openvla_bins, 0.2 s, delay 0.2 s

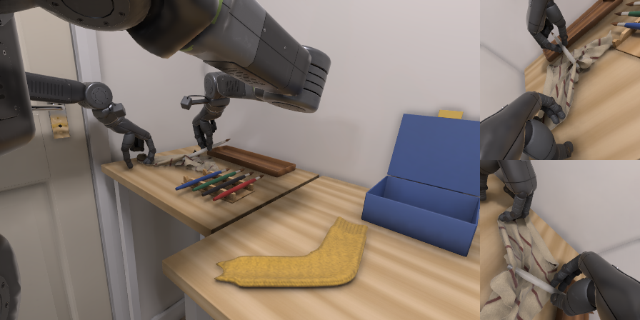R -107 -46 859, 12 90 42, -64 -25 72, 6, tips 14 35 125, 25 55 126, 6 57 126, -10 42 58, -22 41 53. L -304 7 804, -6 96 28, -67 17 -72, 38, tips 15 -20 125, 24 -73 124, 6 -73 125, -10 -40 66, -22 -39 60. Base. Camera 273, 3 -95 -30

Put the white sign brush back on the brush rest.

128 132 116 127 122 128 0 128 128 128 128 128 128 128 128 128 128 128 128 128 128 128 128 128 128 128 128 128 102 128 128 128 128 128 128 128 128 128 128 128 128 128 128 128 128 128 128
